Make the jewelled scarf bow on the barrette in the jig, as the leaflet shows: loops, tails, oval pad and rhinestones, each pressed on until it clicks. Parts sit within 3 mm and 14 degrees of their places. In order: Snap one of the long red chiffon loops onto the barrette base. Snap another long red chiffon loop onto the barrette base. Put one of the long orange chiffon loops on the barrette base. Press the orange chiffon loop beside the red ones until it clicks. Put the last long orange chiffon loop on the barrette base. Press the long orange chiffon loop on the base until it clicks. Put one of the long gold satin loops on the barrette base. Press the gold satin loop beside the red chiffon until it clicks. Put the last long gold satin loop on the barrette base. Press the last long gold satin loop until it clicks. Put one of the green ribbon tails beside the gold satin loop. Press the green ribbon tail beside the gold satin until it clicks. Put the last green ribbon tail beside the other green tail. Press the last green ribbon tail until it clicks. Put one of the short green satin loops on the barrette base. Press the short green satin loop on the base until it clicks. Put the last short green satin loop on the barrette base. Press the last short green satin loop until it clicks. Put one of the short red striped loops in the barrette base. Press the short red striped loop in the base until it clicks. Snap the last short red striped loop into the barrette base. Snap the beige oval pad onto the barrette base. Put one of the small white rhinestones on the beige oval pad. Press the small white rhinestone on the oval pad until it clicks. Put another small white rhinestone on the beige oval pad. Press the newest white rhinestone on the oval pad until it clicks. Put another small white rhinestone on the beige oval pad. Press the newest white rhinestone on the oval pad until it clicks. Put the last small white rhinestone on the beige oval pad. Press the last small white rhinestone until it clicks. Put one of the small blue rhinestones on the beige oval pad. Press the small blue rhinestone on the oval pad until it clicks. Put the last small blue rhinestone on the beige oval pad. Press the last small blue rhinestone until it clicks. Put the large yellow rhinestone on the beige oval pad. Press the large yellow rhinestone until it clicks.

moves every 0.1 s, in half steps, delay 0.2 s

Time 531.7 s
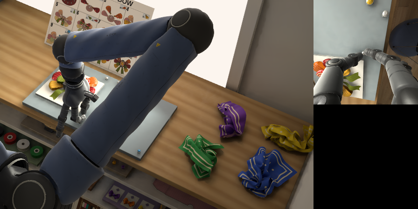C547 R466841560506599512452513413054t500480677i515505674m485608669e543699510

hold
hold
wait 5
R498498498
R498496498
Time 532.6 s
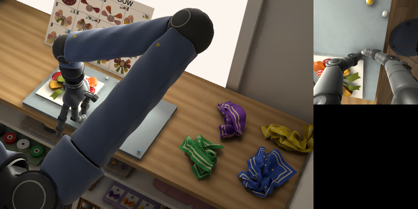C547 R466841560506599512452513413054t500479677i515504674m485608669e543699510

hold
R498494500t500501499i500500499
R498494500t500502499i500502500
R498494498
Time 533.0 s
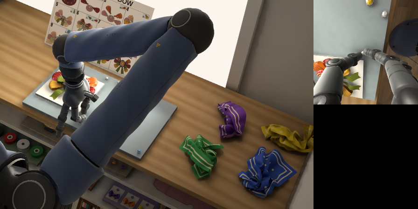C547 R466841560506599512452513413054t500479677i515503674m485608669e543699510

R498496498i500501500
Rt500499500
Rt500499500i500499500
hold
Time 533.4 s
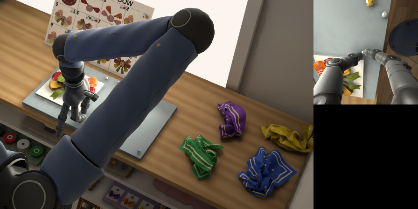C547 R466840560506599512452513413053t500481677i515505674m485608669e543698510

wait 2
Rt500497500
hold
Rt500497500
hold
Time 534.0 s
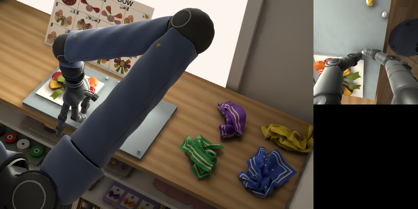C547 R466840560506599512452513413056t500478677i515504674m485608669e543698510

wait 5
R498500500
R498502500
R496504499
R496504499
R498502498
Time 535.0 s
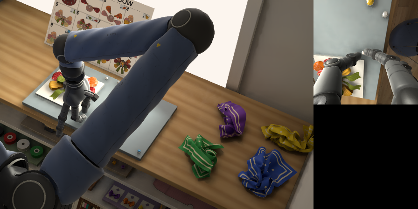C547 R466841560506599512452513413057t500476677i515504674m485608669e543699510

R500500498
hold
Rt500499500
hold
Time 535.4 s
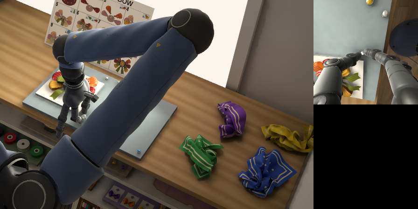C547 R466841560506599512452513413057t500476677i515504674m485608669e544699510

hold
hold
Rt500499501
hold
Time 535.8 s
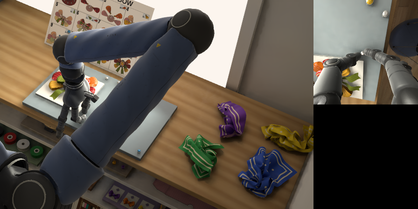C547 R466841560506599512452513413058t500476677i515504674m485608669e544699510

hold
Rt500502501
hold
hold
hold
R498502498
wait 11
R498500498
hold
hold
Rt500501500
hold
hold
R496498499
hold
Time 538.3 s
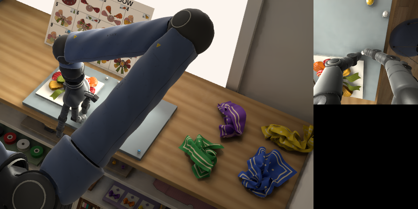C547 R466841560506599512452514413057t500477678i515504674m485608669e544699510

hold
Rt500501500
R498498500t500502500
R498496500
hold
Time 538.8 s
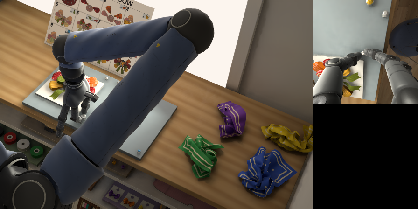C547 R466841560506599512452513413056t500478678i515504674m485608669e543699510

R498496498t500501501
R498494498t500501501
hold
R498494500t500501500
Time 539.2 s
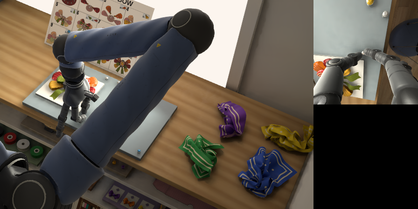C547 R466841560506599512452513413055t500479679i515504674m485608669e544699510

Rt500501500
hold
hold
R496498499
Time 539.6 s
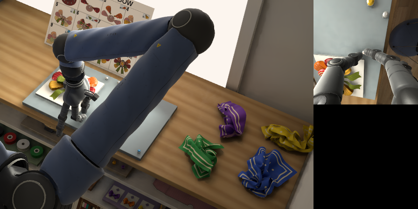C547 R466840560506599512452513413054t500480679i515504674m485608669e544699510

hold
hold
hold
R498492498
R498486498
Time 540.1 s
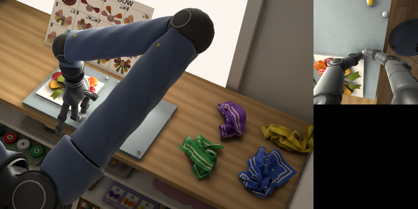C547 R466840560506599512452513413054t500480679i515504674m485608669e543699510

R498478498
R496474499
R496474499e499486486
R498480500
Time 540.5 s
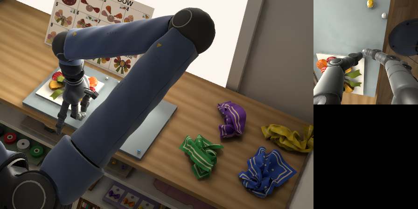C547 R465836560506599512452513413054t500480679i515504674m485608669e544696508

R498488500
hold
hold
Rt500517493i500514504m500494503
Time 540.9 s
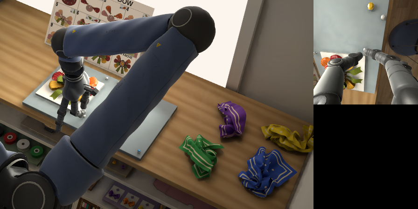C547 R465834560506599512452513413054t500480679i515504674m485608669e543694506

Rt500526487i500512503m500489506
Rt500526486i500517506m500490505
Rt500521486i500518505m500491504
Rt500512490i500518504m500494502
Rt500507494i500518503m500494502
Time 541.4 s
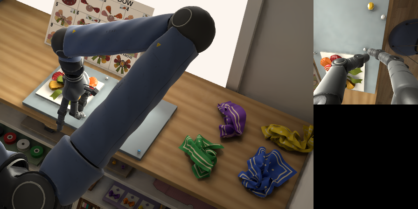C547 R465834560506599512452513413030t500506666i515519679m485598674e543694506

Rt500503497i500519502m500494501
Ri500519501m500494501
Ri500519500m500494501
Rt500500499i500519499m500493501
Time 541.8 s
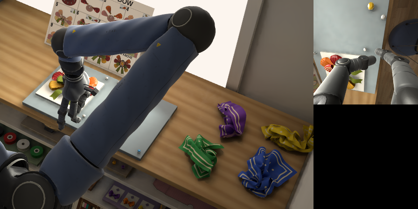C547 R465834560506599512452513413028t500516658i515542683m485590677e543694506

Rt500500499i500519498m500493501
Ri500519497m500493501
R498496500500502500500i500515498m500493501
R502496500500506500500i500510499m500494500
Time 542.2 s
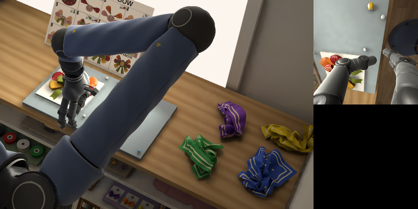C547 R465834560506599512452513413035t500516657i515565682m485582678e543694506

R508498498498512500500i500507499m500494500
R514498499498522502500i500507499m500496500
R520498500498528502500i500507499
R522498499498530502500i500506499e519508485
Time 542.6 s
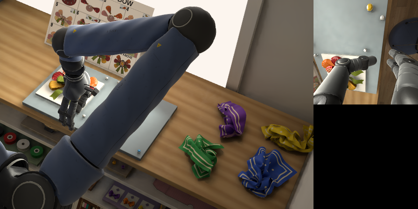C547 R467834560506599511446512417038t500516657i515578680m485574678e545695505

R520496500497532503500i500506499m500499500
R521494502497532503500i500506499
R523496501498530502500i500505499
R522498499498530502500t500500501e521510483
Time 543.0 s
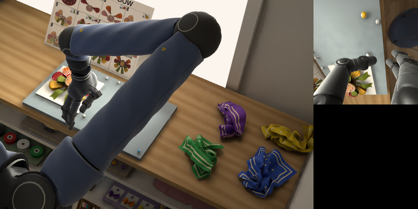C547 R472833560505600508428509431041t500516657i515587679m485573678e548697502

R521496502498532502500
R521494502497532503500
R521496502497532505500
R521498502499530504500e521510485
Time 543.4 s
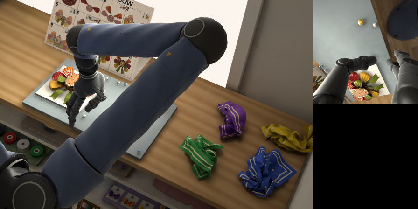C547 R477833561504600505414507450043t500516657i515590678m485573678e552699499

R523496501498530502500
R520496500498530502500
R522498499497532503500
R522498499497532503500
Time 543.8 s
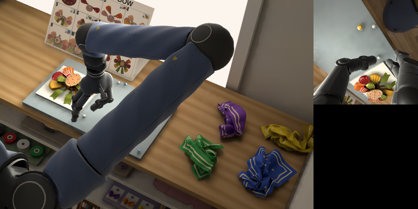C547 R483833561502600503404503471043t500516657i515590678m485573678e556700496

R520500500498530502500
R516504498498526502500
R512506499498520502500
R506508501e506508499
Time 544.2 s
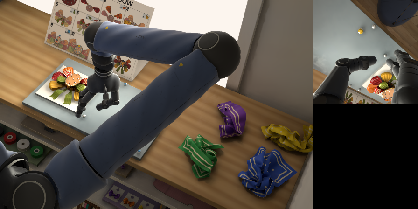C547 R488833561500600501400500493043t500516657i515590678m485573678e561704493

R500508500
R496504501
hold
R500498498
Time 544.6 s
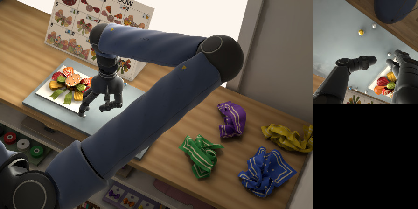C547 R489835561499600500400499500043t500516657i515590678m485573678e561705493

hold
R498498498
hold
hold
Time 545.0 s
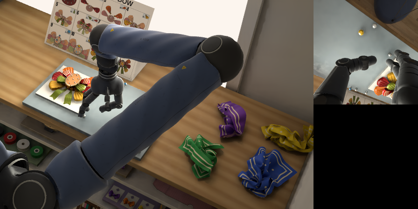C547 R489836561499600500400499500043t500516657i515590678m485573678e561705493

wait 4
R498500500t500499502
R498504500
R496506499
R496508499
R498508498
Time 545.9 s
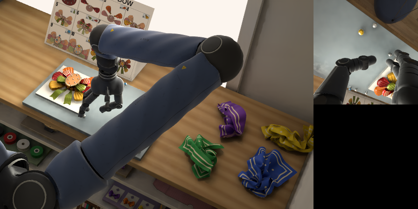C547 R489836561499600500400499500044t500515659i515590678m485573678e561705493

R498508498
R496508499
R496508499
R498506498
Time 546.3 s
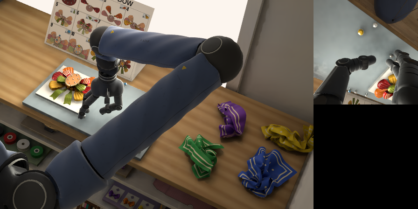C547 R489839561499600500400499500044t500515659i515590678m485573678e562707494

R498504498
hold
R498500500
hold
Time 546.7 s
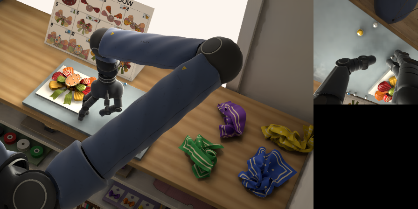C547 R489841561499600500400499500044t500515659i515590678m485573678e562708495

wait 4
Ri500502498m500503500
hold
Rm500503500
Ri500499500m500503500
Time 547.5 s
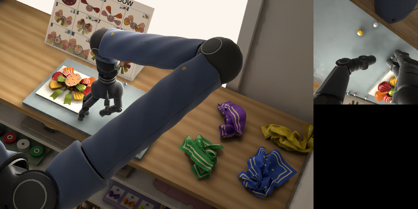C547 R489841561499600500400499500045t500515659i515591678m485574678e562708495

Ri500498501m500503500
Ri500497501m500503500
Rm500503499
Rm500502500
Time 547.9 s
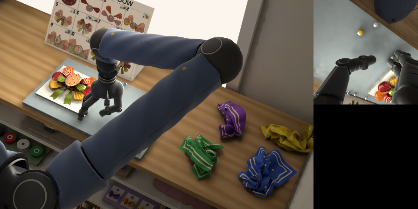C547 R489841561499600500400499500047t500515660i515590677m485578678e562708495

Ri500499500m500502500
Ri500499500
Ri500499500
Ri500498500
